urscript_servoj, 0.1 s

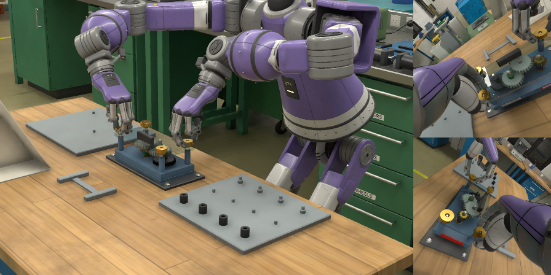R joints 117 40 -92 83 117 -61 -50, 553 -87 93, 0 0 -100, 8 100 0, 23, tips 15 28 124, 23 67 125, 6 65 125, -10 40 66. L joints 125 42 -101 129 52 -84 97, 474 89 93, 0 -1 -100, -100 -9 0, 24, tips 15 -28 124, 23 -67 125, 7 -65 125, -10 -40 66. Torso joints 406. Base. Camera 1408 1311 662, -59 -73 -34, -78 63 1
servoj([2.0466, 0.6901, -1.6092, 1.4452, 2.0467, -1.0608, -0.8801]) # right
rq_move(193) # right
set_thumb([0.015, 0.028, 0.124]) # right
set_index([0.023, 0.067, 0.125]) # right
set_middle([0.006, 0.065, 0.125]) # right
set_ring([-0.010, 0.040, 0.066]) # right
servoj([2.1785, 0.7263, -1.7706, 2.2458, 0.9095, -1.4637, 1.6891]) # left
rq_move(192) # left
set_thumb([0.015, -0.028, 0.124]) # left
set_index([0.023, -0.067, 0.125]) # left
set_middle([0.007, -0.065, 0.125]) # left
set_ring([-0.010, -0.040, 0.066]) # left
set_torso([0.406])
set_base([0.000, 0.000, 0.0000])

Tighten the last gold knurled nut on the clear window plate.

servoj([2.0463, 0.6852, -1.6091, 1.4391, 2.0482, -1.0653, -0.8830]) # right
rq_move(213) # right
set_thumb([0.015, 0.029, 0.124]) # right
set_index([0.023, 0.062, 0.125]) # right
set_middle([0.006, 0.060, 0.125]) # right
set_ring([-0.010, 0.040, 0.065]) # right
servoj([2.1809, 0.7154, -1.7722, 2.2421, 0.9123, -1.4786, 1.6920]) # left
rq_move(210) # left
set_thumb([0.015, -0.029, 0.124]) # left
set_index([0.023, -0.063, 0.125]) # left
set_middle([0.007, -0.064, 0.125]) # left
